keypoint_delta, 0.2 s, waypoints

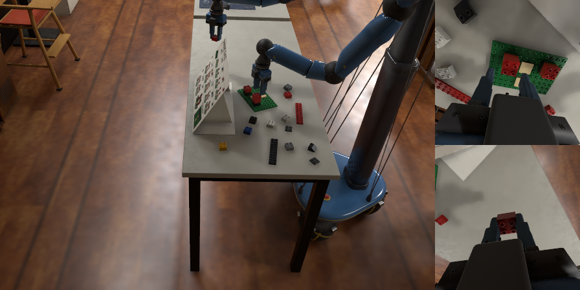R 27 1007 1929, 1 100 0, -89 1 46, 30. L 239 1107 1611, 0 100 0, -45 0 89, 46. Base. Camera 1203, 2 67 74, 100 -4 0

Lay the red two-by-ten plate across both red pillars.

R500500500473500513527499486 L514486496490500501511500499
